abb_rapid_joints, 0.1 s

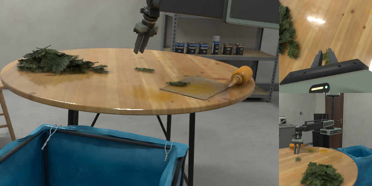R joints 70 376 5 -68 -14, 410 -927 844, 21 -33 -92, -84 -55 0, 25. Torso joints 580. Camera 617 606 1104, -14 -95 -30, -99 13 5
MoveAbsJ [70.0,376.5,5.3,-67.7,-14.4], vmax, fine, tool0;
g_MoveTo 25.0;
Set_torso [579.5];

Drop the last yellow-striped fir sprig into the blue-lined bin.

g_MoveTo 45.7;
